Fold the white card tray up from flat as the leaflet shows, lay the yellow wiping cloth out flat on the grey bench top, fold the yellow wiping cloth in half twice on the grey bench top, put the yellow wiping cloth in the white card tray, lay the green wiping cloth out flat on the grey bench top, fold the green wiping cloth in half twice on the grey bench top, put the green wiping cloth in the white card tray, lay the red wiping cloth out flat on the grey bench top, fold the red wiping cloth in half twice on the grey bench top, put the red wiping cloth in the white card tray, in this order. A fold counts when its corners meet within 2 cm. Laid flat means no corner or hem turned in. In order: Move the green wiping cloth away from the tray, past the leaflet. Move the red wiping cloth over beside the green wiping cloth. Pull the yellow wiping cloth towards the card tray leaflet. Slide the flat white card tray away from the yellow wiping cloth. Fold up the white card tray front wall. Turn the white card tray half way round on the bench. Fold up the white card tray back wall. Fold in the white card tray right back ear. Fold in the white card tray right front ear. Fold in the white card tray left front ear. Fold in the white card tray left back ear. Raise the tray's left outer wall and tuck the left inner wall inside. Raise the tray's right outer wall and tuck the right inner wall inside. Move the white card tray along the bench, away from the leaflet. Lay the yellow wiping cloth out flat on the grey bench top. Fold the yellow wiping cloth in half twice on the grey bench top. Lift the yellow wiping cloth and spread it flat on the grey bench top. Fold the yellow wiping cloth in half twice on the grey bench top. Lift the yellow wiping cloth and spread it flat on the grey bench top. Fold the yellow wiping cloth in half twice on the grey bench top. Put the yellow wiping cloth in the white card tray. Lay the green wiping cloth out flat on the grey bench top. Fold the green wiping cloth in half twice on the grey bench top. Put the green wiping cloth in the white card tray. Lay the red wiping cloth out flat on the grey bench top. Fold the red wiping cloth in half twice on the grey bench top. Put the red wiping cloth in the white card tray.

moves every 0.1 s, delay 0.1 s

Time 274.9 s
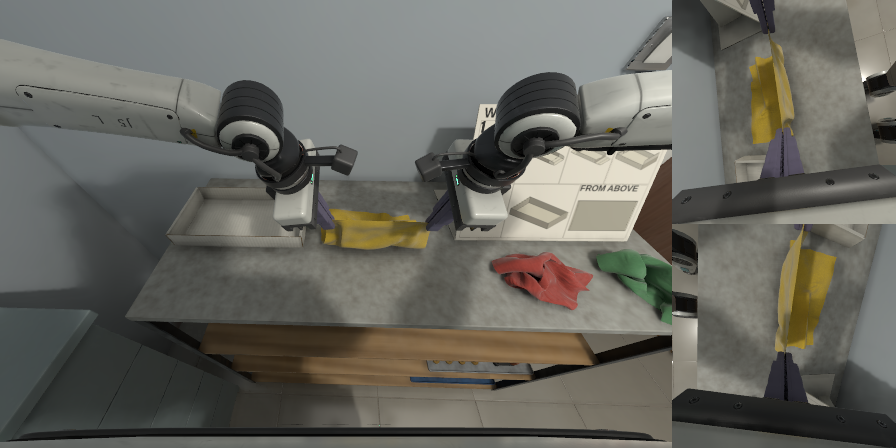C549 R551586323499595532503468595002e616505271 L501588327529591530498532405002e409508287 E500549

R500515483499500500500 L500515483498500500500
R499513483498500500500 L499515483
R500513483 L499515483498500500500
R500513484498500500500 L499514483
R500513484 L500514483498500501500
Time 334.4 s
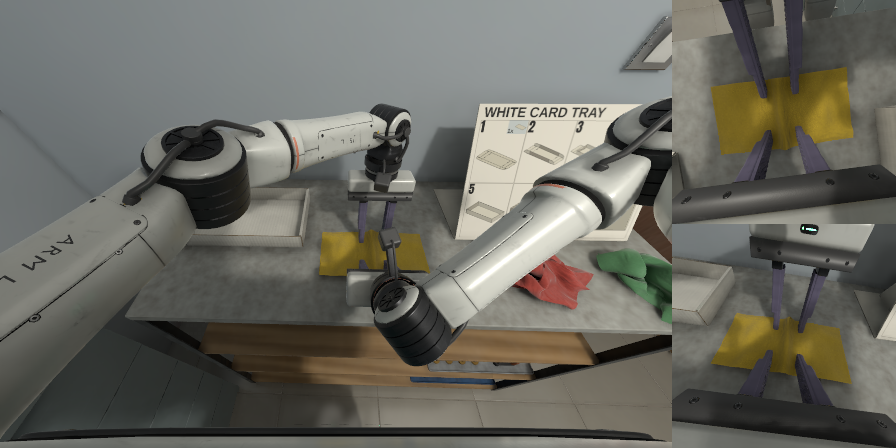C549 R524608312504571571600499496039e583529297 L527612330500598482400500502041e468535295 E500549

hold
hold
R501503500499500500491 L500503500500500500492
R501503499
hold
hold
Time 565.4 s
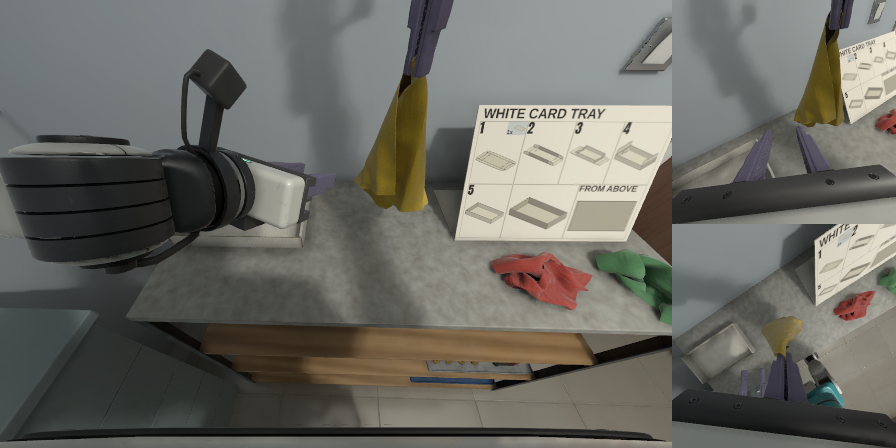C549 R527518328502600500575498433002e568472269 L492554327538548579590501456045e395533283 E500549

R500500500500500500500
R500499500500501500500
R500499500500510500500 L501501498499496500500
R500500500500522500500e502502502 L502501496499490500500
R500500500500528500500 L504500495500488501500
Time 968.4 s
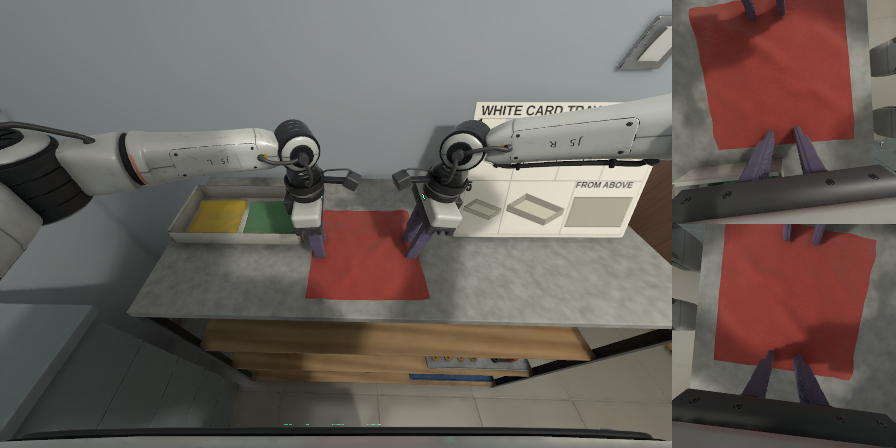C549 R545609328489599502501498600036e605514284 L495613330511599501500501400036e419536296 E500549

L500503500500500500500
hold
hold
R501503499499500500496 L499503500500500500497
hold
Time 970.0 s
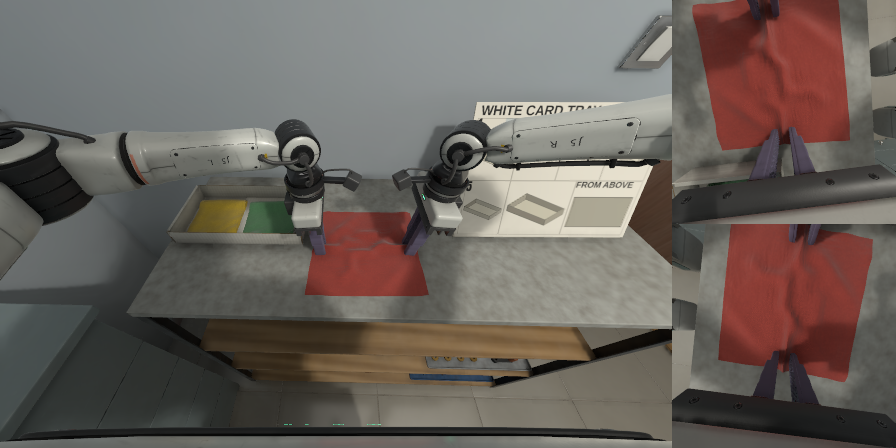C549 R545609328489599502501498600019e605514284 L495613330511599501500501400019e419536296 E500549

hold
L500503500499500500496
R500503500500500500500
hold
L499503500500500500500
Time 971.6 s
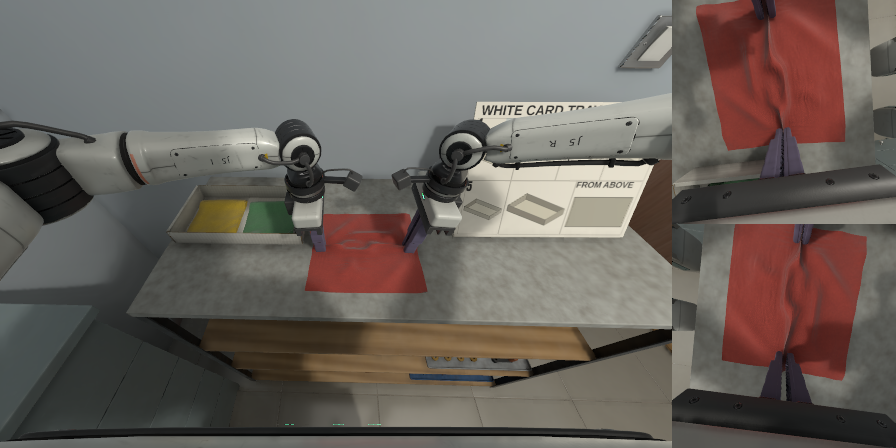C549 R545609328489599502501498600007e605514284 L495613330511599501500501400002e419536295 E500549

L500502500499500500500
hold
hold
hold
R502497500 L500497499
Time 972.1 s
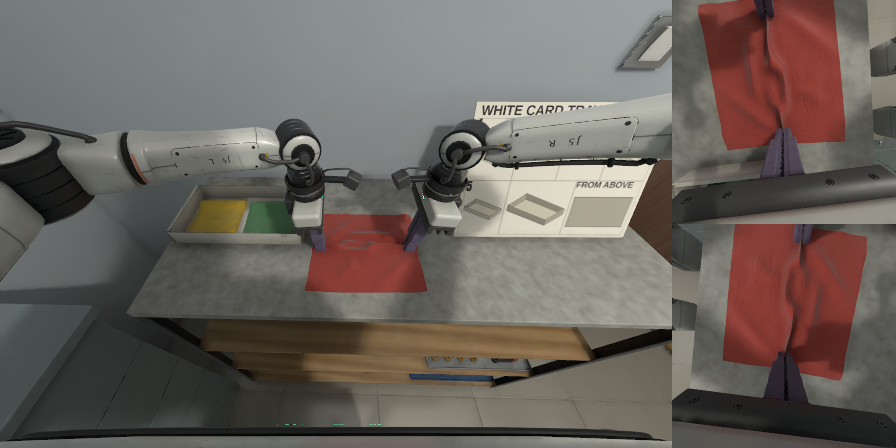C549 R545609328489599502501499600002e605514284 L495613330511599500500500400002e419536296 E500549

R503492500500500501500 L499491499500501499500
R502488500e504493495 L500486500501501498500
R501487500500501501500 L501485500
R500485501 L501484500
R500483500 L501483500499500500500
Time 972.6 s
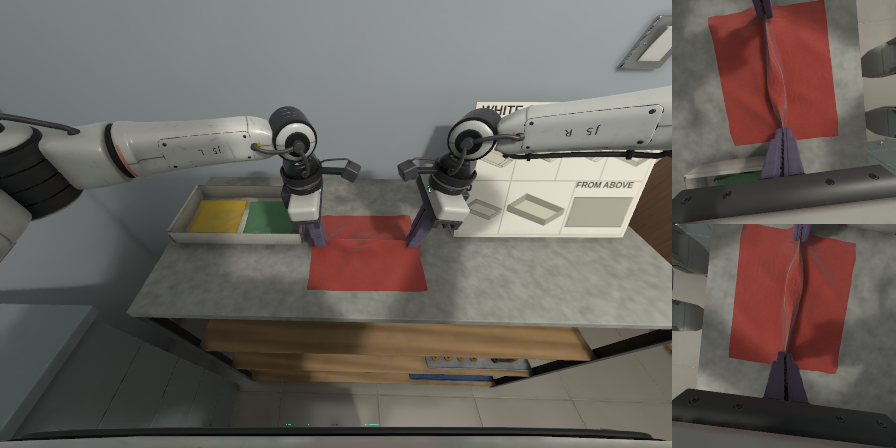C549 R546604328488599502502499600002e606512282 L496607330513599501499501400002e418534295 E500549

R500482500499500500500 L499481499
R501481500 L499480500499500500500
R501480500499500500500 L499481500
R500480500499500500500 L500482500499500500500
R500482499498500500500 L500482499499500500500
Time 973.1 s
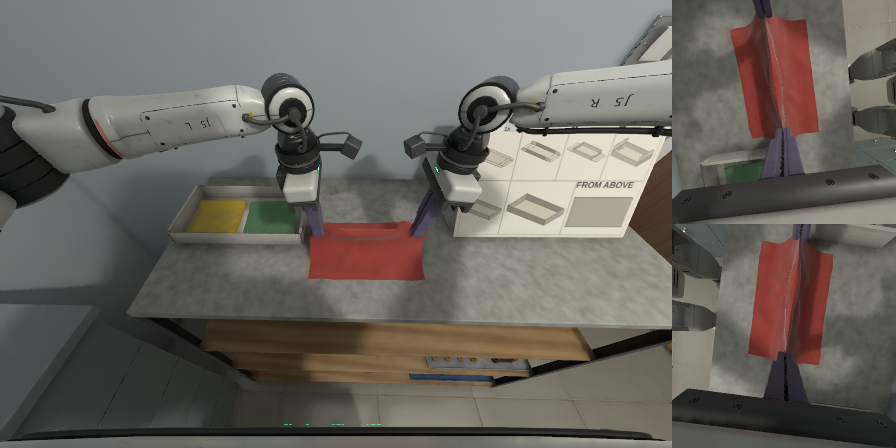C549 R546593328488599500502500600002e607509280 L495597330513599500499500400002e417529295 E500549

R500482498 L500483498498500500500
R500483498498500500500e499491497 L501484497
R500484497498500500500 L501484497498500500500
R501485497498500500500 L500484496
R501485496498500500500 L499483496498500500500
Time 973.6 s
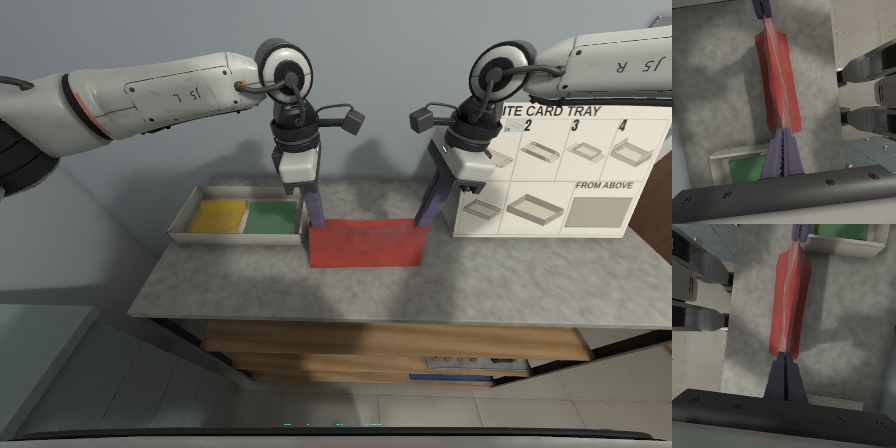C549 R546584327488599497502503600002e607505279 L495588328513599496499497400002e418525295 E500549

R500484495498500500500 L499483496498500501500
R499484495 L499485496498500501500
R499491497499500500500 L500491497
hold
R500500500
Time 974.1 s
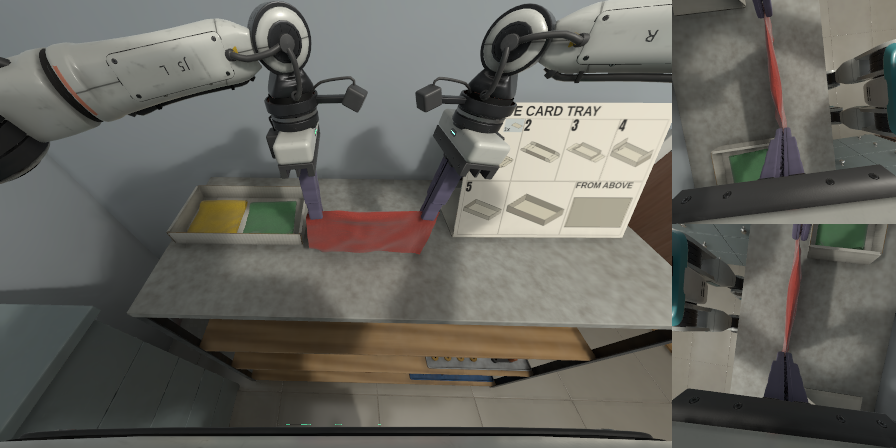C549 R546577325488599495502505600002e607503277 L495581327512599494499494400002e419522294 E500549

hold
hold
hold
hold
hold
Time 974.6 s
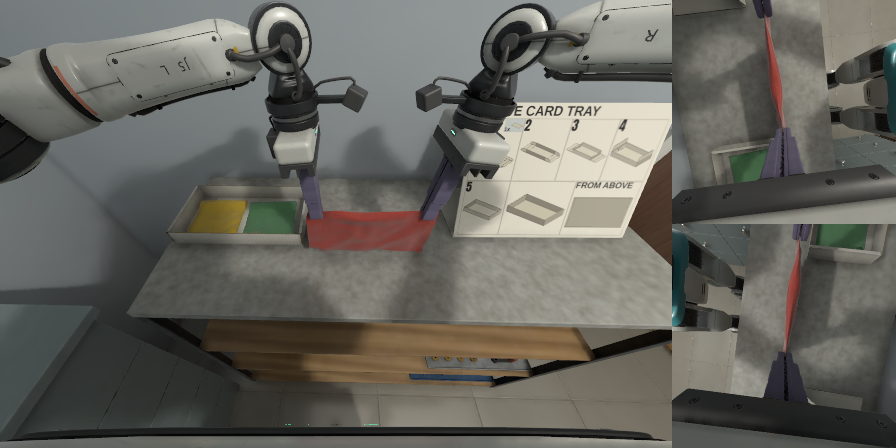C549 R546577325488599495502506600002e607503277 L495581327512599494499494400002e419522294 E500549

hold
hold
hold
hold
hold
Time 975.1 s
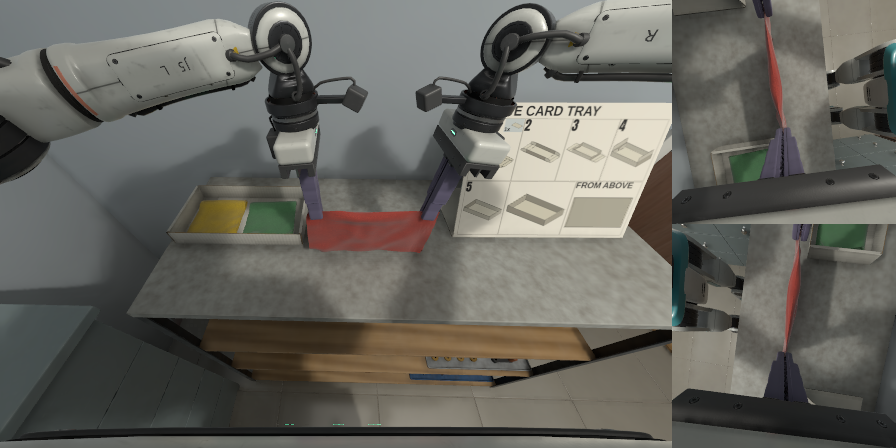C549 R546577325488599495502506600002e607503277 L495581326512599494499494400002e419522294 E500549

hold
hold
hold
hold
hold
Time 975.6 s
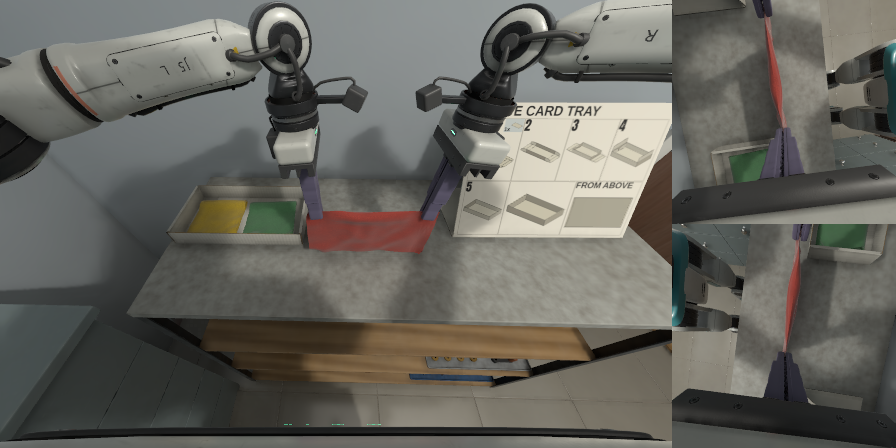C549 R546577325488599495502506600002e607503277 L495581327512599494499494400002e419522294 E500549

hold
hold
hold
hold
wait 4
R500498485498500500500 L500498484498500500500
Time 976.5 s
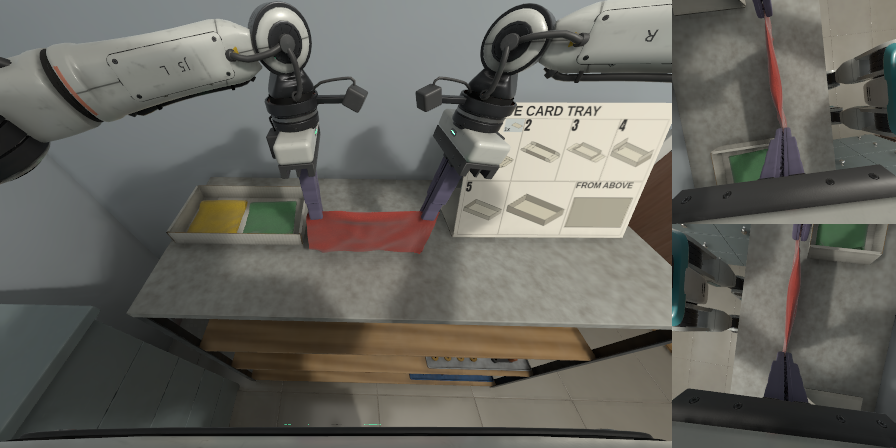C549 R546577325488599495502506600002e607503277 L495581327512599494499494400002e419522294 E500549

R500496469496500500500 L500496468496500500500
R501495462496500500500e511495486 L500495462495500500500
R501496463495500500500 L501496463495500500500e493496497
R501497466494500500500 L501498466494500500500
R501498467494500500500 L501499468494501500500
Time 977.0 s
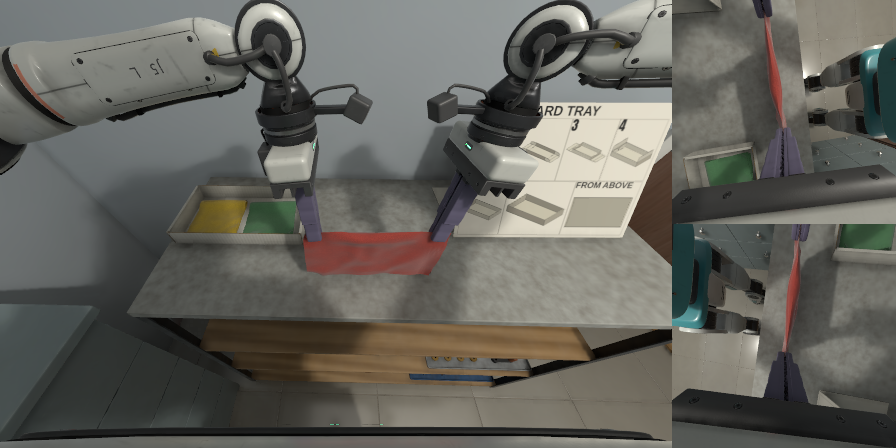C549 R546576309488599488502512599002e612501272 L495580310512598488499488401002e415521293 E500549

R500499469495500500500 L501500469495501500500
R500499471495500500500 L500500470495500500500
R500499473495500500500 L500500472495500500500
R500500474495500500500 L501500473495500500500
R500503474495500500500e505501494 L500502473495500500500
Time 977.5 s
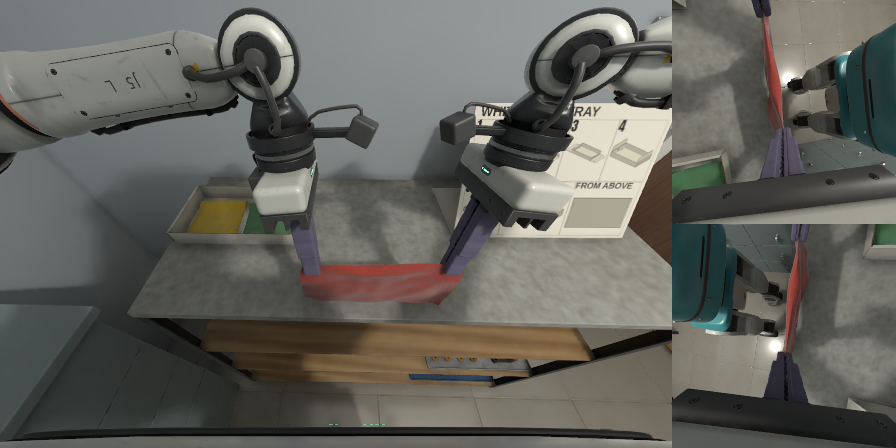C549 R547575294488597481502520598002e617502267 L496580295512597480499480402002e413522292 E500549

R499507474495500500500 L500506473495500500500
R499512478496500500500 L499511478496500500500
R499515484497500500500 L499514484497500500500
R500517491 L500517492498500500500
R500518496499500500500 L500518499
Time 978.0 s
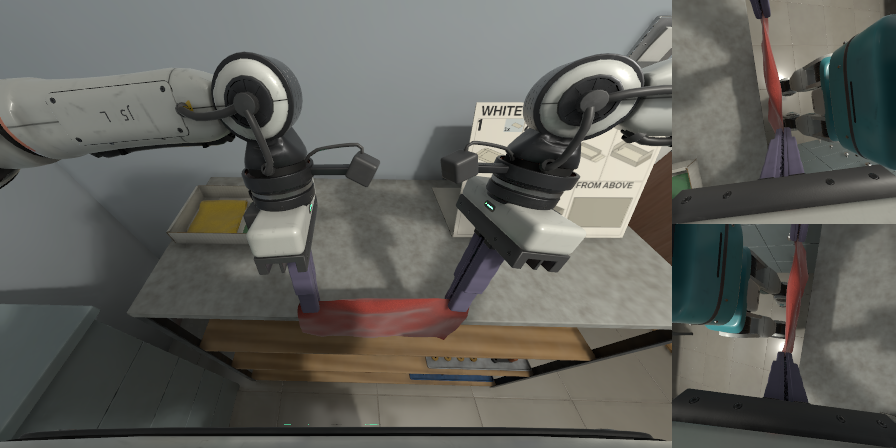C549 R546580282488596474502527596002e619504266 L496584282512595473499473404002e411525292 E500549

R501519500 L500518501e499506500
R501517502e498504504 L500517502
R500512506 L500513506
R500508511 L500509511
R501506518 L500507519
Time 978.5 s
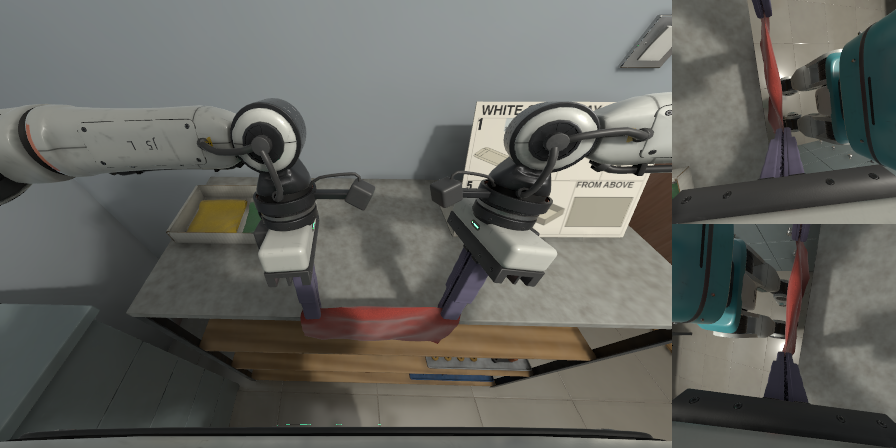C549 R546589283488595473502528596002e618506268 L496593284512595472499472404002e411528292 E500549

R501505525 L500506526
R500504529 L501506529
R500505530e489501513 L501506529
R500506529 L500506529
R500507528 L500507529
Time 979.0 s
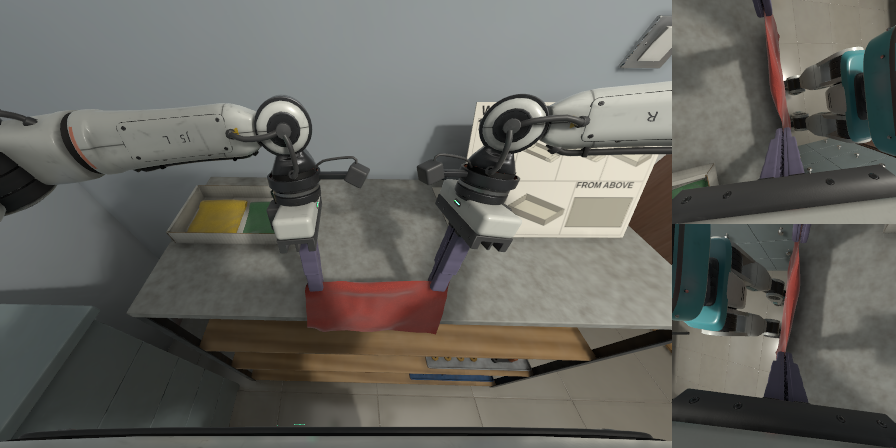C549 R547592295488595472502528596002e614508274 L496596296512595472499472404002e414531293 E500549

R500507529 L500508530
R500507530 L501507530
R500508531 L500507530
R501509531e485506513 L500508530
R501510530 L500509531
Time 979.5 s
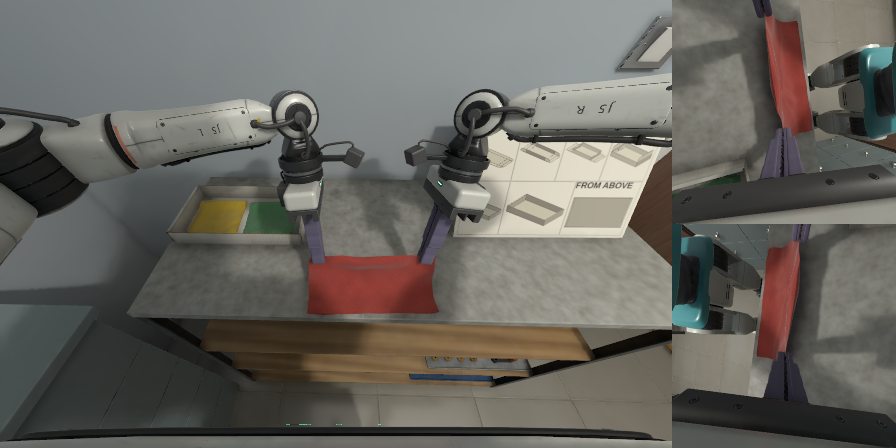C549 R547596313488595472502528596002e607512282 L496601314512595472499472404002e419533295 E500549

R500510529 L500509530
R500510528 L500509528
R501510527 L500509526
R501510526 L500510525
R500510525 L500511524
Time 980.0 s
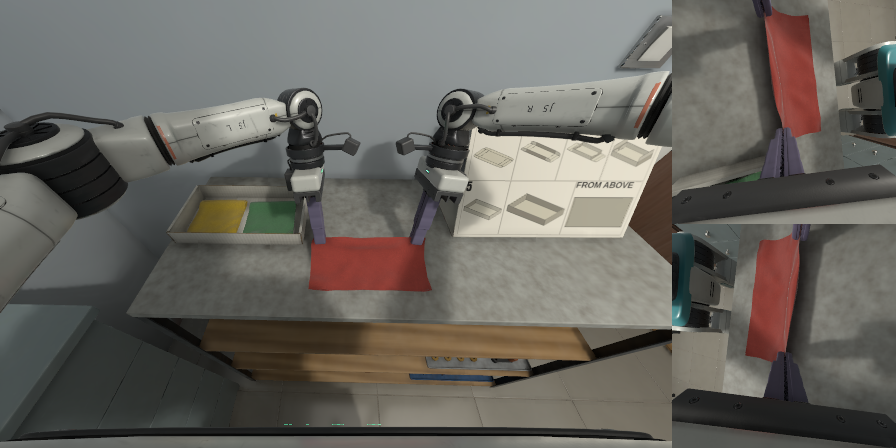C549 R547601328488595472502528596002e598517289 L496606329512595472499472404002e428536298 E500549

R500511524 L501510524
R500510521 L501509522
R500507513 L500506514
hold
hold
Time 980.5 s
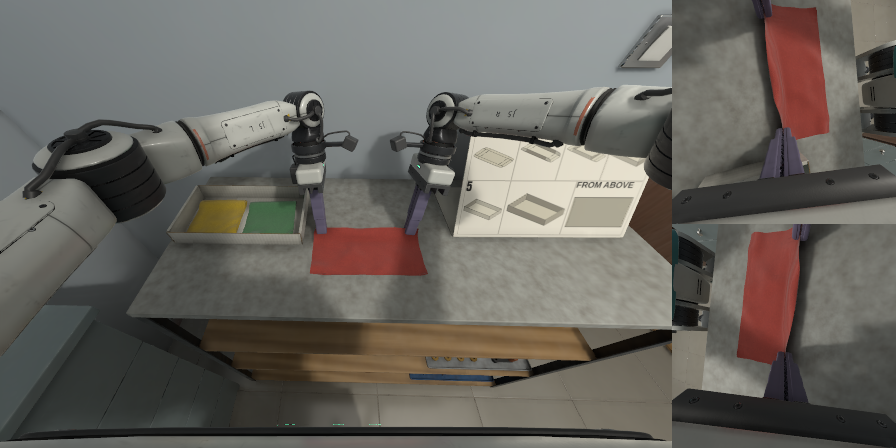C549 R547606338488595472502528596002e590523294 L496610339512595472499472404002e438538298 E500549

R501499500
hold
hold
hold
R500499504502500500514 L500499504501500500515
R500499508504500500531 L500499508503500500531
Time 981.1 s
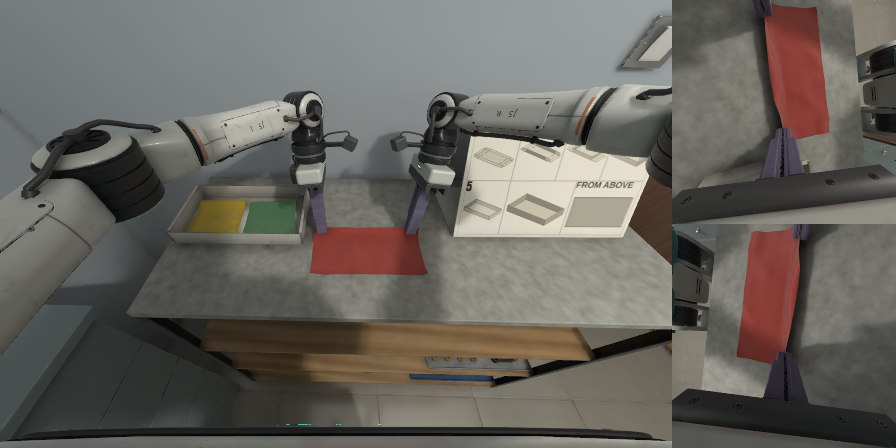C549 R547606338488595473502528596002e590523294 L496610339512595472499472404002e437538299 E500549

R500498509504500500500 L501498508505500500500
R500496507504500500540e501493498 L501497507505500500540
R499495505505500500540 L500496506505500500536
R500495504505500500500 L500495504505500500500
R501492503505500500500 L501491502505500500500
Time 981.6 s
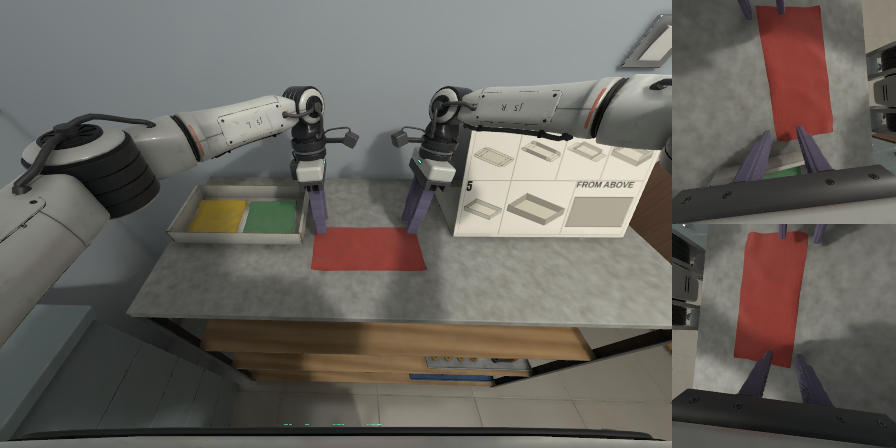C549 R547604342488597480502520598050e591520293 L496608343512597480499480402050e436536299 E500549

R500488501506500500500 L501488502506500500500
R500483499506500500500 L500483501506500499500
R500480498506500500500 L500480500506500499500
R500480499506500500500 L500481499506500500500
R500483498505500501500 L501484499505501500504
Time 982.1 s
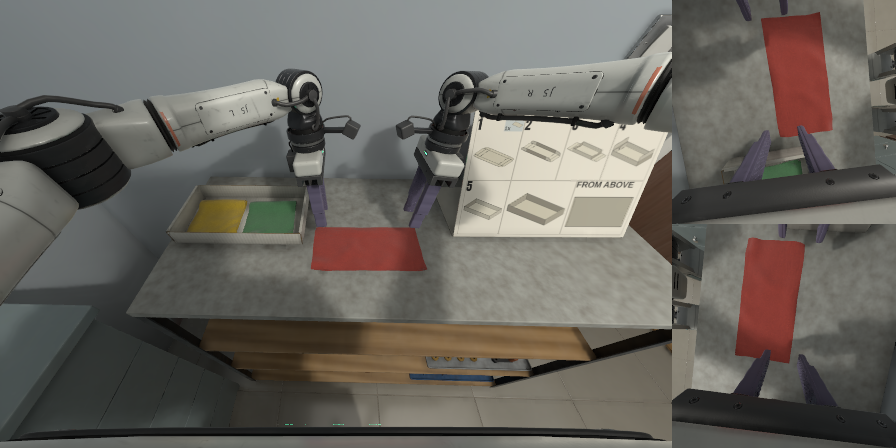C549 R547598342488599490502511599050e596514289 L496602344513599489499489401050e430531298 E500549

R500487497504500504500 L502488497504505500500
R500490496502500508500 L502491496503510501508
R502491493501500510500 L504492494502513501500
R504492490501500510500 L506493492502514501504
R506493488501500510500 L507493492502514501500e503492500
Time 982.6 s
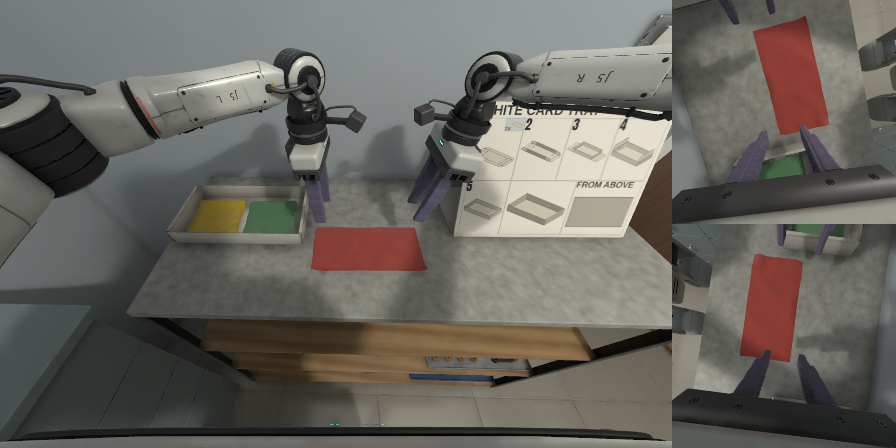C549 R548589340478598498502503600050e605512283 L498594342511599497486498401058e428527297 E500549

R507493488501500510500 L507493491502514501505
R508493486501500510500 L509495491502513501500
R508494485501500510500 L510497491502513501504
R508494485501500511500 L510496492502513500500
R507496485500500510500 L510496492502513500504
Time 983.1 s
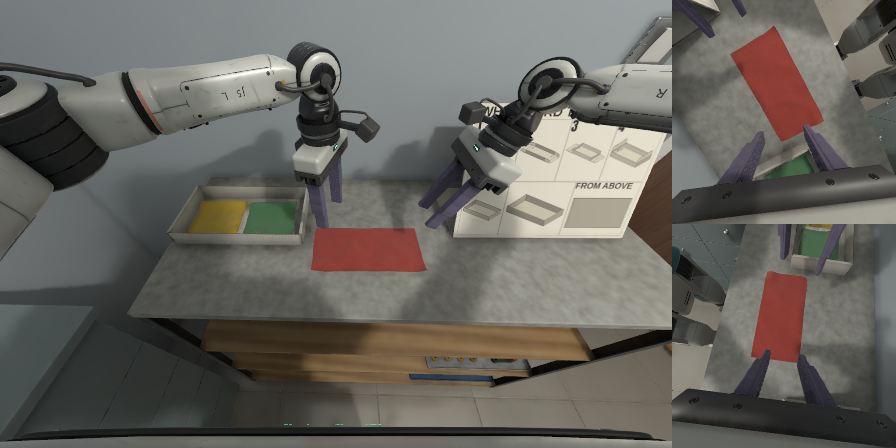C549 R552586333460592501502500600050e619516272 L503591337509600498461502408071e430525297 E500549

R505497487500500510500 L510497493502513501500
R504498490501500510500 L509499495501514501500
R504498491501501508500 L509500496501515501500
R503499491500500506500 L508501496501515501506
R502499491500500506500 L508501496500515501500
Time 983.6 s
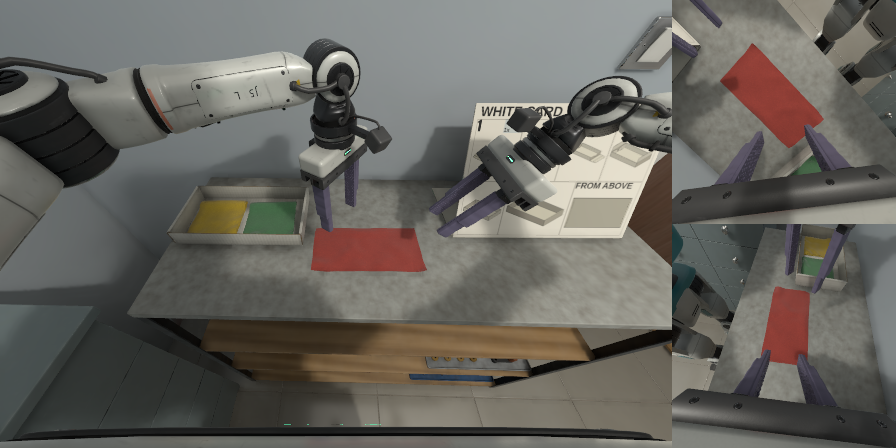C549 R555585326445583503503499600050e628522261 L508590332507600499438504421075e433525298 E500549

R501499491500500506500 L509503497500516501500
R502499491500500506500 L509504497500516500500
R502499491500500506500 L508504497500515500507
R502499492499500506500 L508505497500515501500
R502499493499500506500 L508506497501516501500
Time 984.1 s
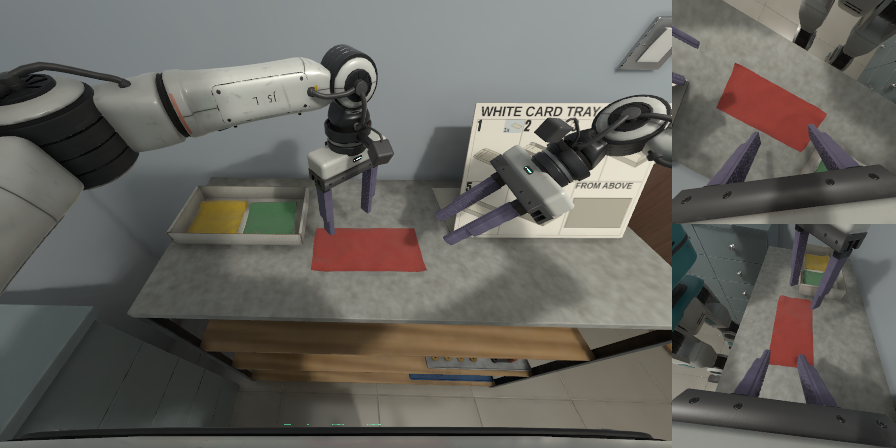C549 R557585322436577503503499600050e633526254 L513592330506600498420503441088e438526298 E500549

R502500493500500506500 L508507497501516501500
R500499493500499505500 L509508498500515501506
R501499493500500505500 L509508499500515501500
R501499494500500506500 L509508499500516501500
R501500494500500506500 L509509499501516501500
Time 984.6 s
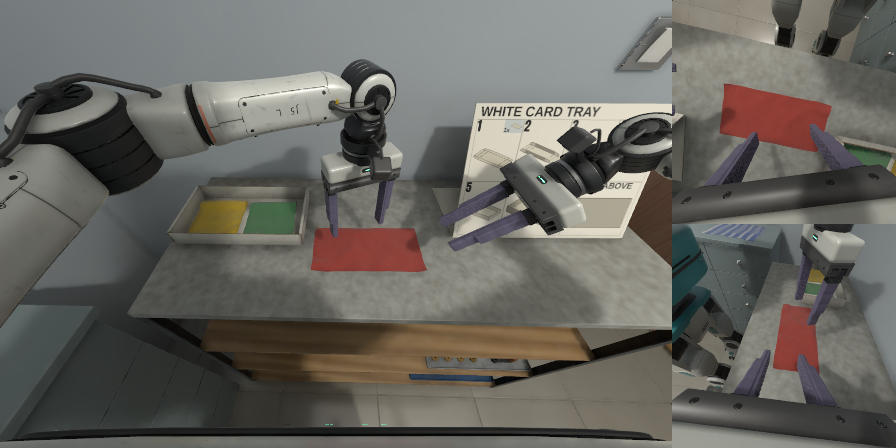C549 R558584317428569502503500600050e635529249 L517596327503600497405502470094e443528299 E500549

R500500495500500506500 L510511499501515500506
R500499495500500506500 L510512499500515500500
R500499496500500505500 L509511499500515501500
R500500497500500503500 L505507499501509501500
L502503499
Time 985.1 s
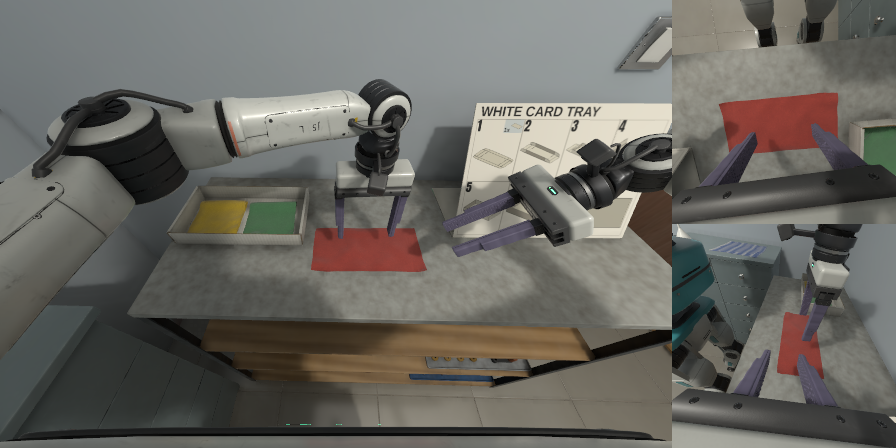C549 R558584315421561502503500600050e636531245 L522601325500600497400500499100e449531298 E500549

hold
hold
L501510500
L502520500
L502521500
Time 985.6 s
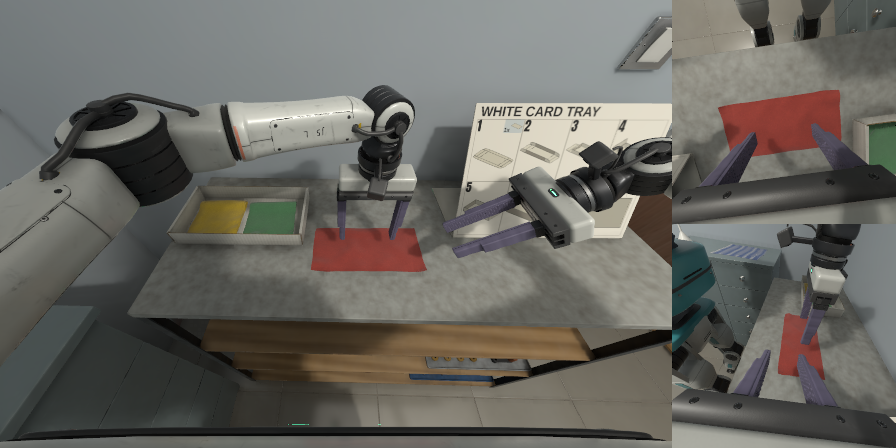C549 R558584314420560502503500600050e637531245 L522604325500600498400500501100e450532298 E500549

L502517500
L501514500
L500511501
L500508500
L500506500
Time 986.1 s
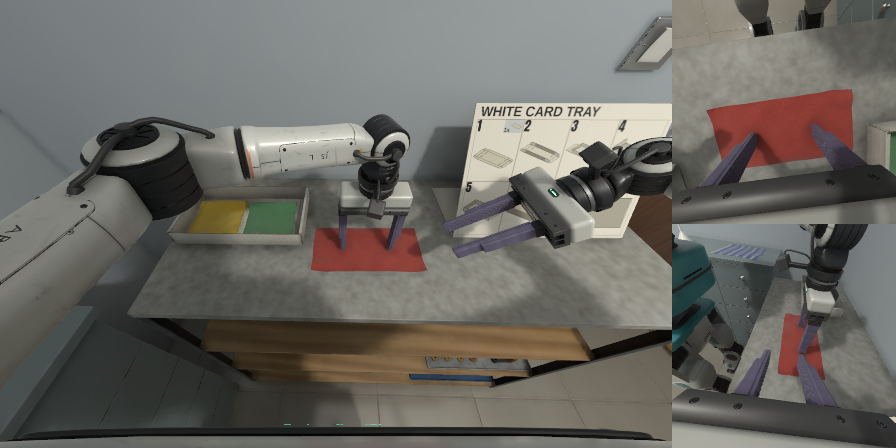C549 R558584314420560502503500600050e637531245 L523613325500600498400500501100e451536298 E500549

L500503500
hold
L499502499500496500500
L499502498500491500500
L498501497500488500500
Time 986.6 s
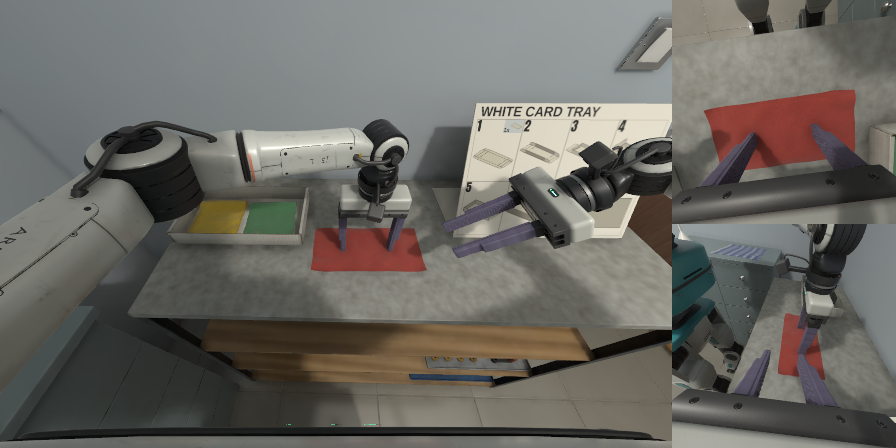C549 R558584314420560502503500600050e637531245 L523614325500600498400500499100e451537298 E500549

L497501497500488500500
L496501496500488500500
L496501495500488500500
L496501494500488500500
L496501494499488500500
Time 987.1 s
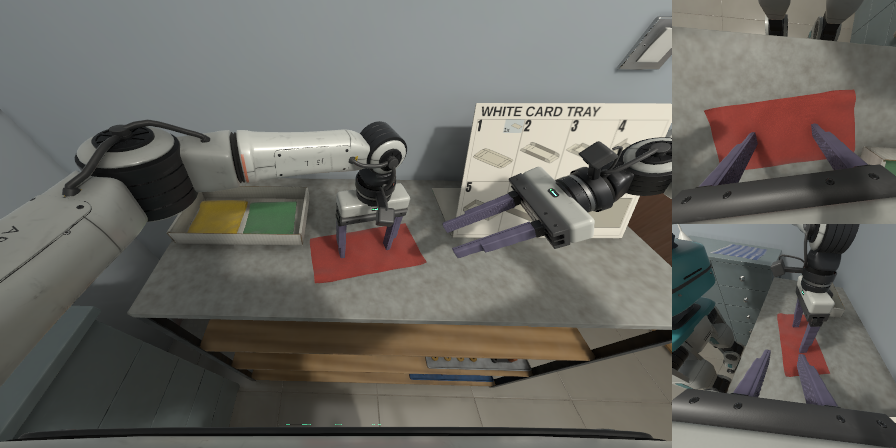C549 R558584314420560502503500600050e637531245 L522614324501600498403500477100e449537299 E500549

L496501495499487500500
L496501495500486500500
L496501495500486500500
L497501495500486500500
L497501495500485500500
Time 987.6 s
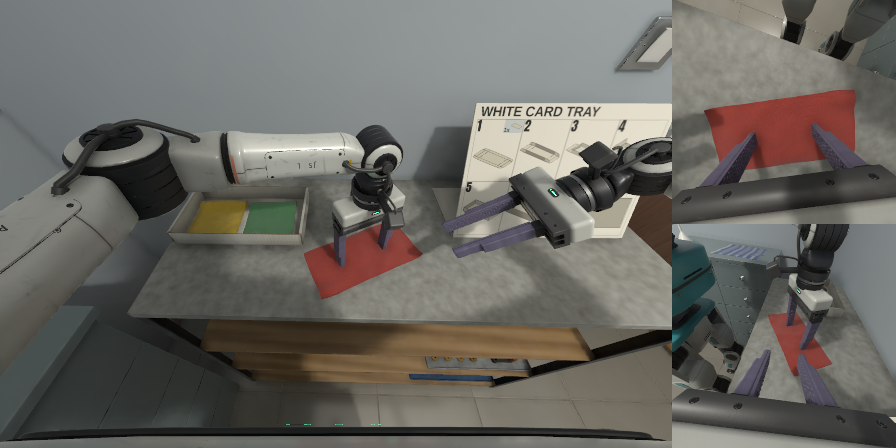C549 R558584314420560502503500600050e637531245 L521614322501600498411500455100e446537299 E500549

L497501495500485500500
L496501495500486500500
L496501495500486500500
L497501495500486500500
L497501494500486500500
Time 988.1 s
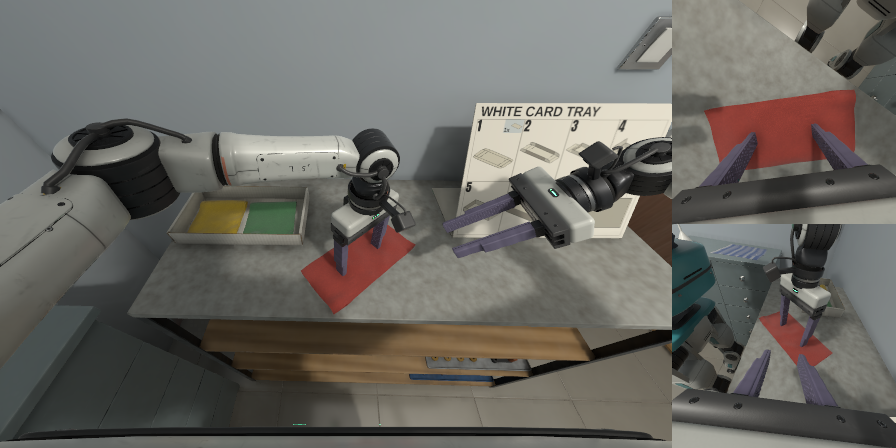C549 R558584314420560502503500600050e637531245 L519614320502600499426500433100e443537299 E500549

L496501494500486500500
L496501495500487500500
L496501495500487500500
L496501493500487500500
L495501493500487500500
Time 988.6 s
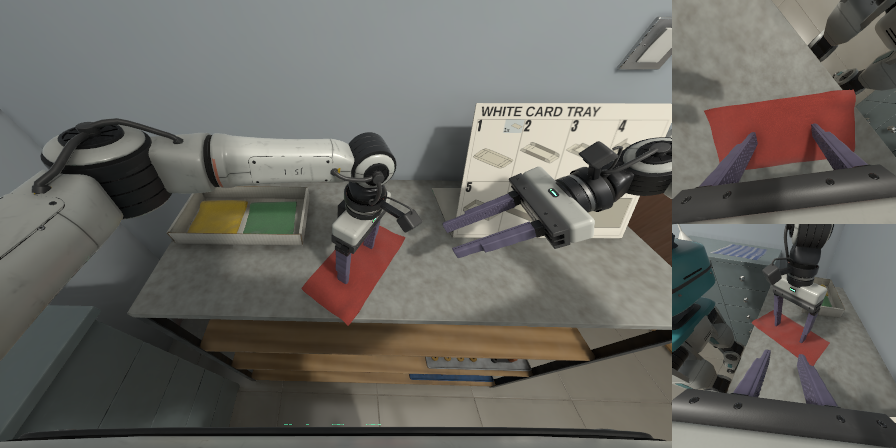C549 R558584314420560502503500600050e637531245 L517614318502600499445500417100e441536299 E500549

L495501493500487500500
L495501494500487500500
L496502494500487500500
L496502494500488500500
L496502493500489500500
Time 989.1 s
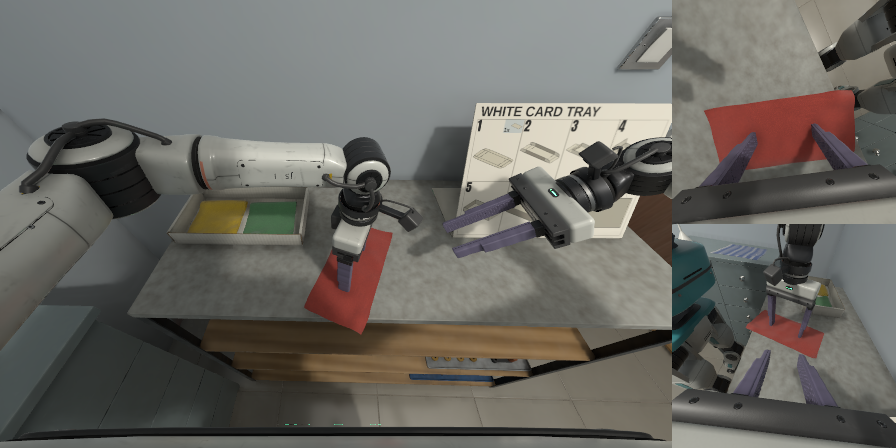C549 R558584314420560502503500600050e637531245 L515614316502600500466500406100e438536299 E500549

L496502493500490500500
L496501494500490500500e496496500
L496501494500490500500
L496501494500489500500
L497501496500489500500
